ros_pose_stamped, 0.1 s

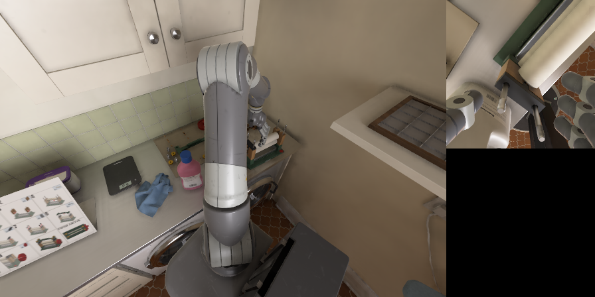R 309 -490 198, -3 1 -100, -94 -35 3, 90, tips 0 -57 176, 30 55 178, 0 56 179, -30 55 178. Base. Head -49 49. Camera -9 98 861, 43 -49 -76, -75 -66 0
pose: {position: {x: 0.3089, y: -0.4902, z: 0.1982}, orientation: {x: 0.820, y: -0.572, z: -0.014, w: 0.006}}
gripper: {position: 0.0896}
thumb: {thumb_x: 0.0000, thumb_y: -0.0573, thumb_z: 0.1761}
index: {index_x: 0.0303, index_y: 0.0554, index_z: 0.1777}
middle: {middle_x: 0.0000, middle_y: 0.0556, middle_z: 0.1785}
ring: {ring_x: -0.0303, ring_y: 0.0551, ring_z: 0.1779}
base: {forward: 0.0000, left: 0.0000, turn_left: 0.000}
head: {pan: -0.849, tilt: 0.860}

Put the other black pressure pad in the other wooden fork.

pose: {position: {x: 0.3198, y: -0.4982, z: 0.1940}, orientation: {x: 0.903, y: -0.429, z: -0.012, w: 0.004}}
thumb: {thumb_x: 0.0000, thumb_y: -0.0583, thumb_z: 0.1761}
index: {index_x: 0.0303, index_y: 0.0557, index_z: 0.1777}
middle: {middle_x: 0.0000, middle_y: 0.0552, middle_z: 0.1786}
ring: {ring_x: -0.0303, ring_y: 0.0558, ring_z: 0.1779}
head: {pan: -0.847, tilt: 0.861}
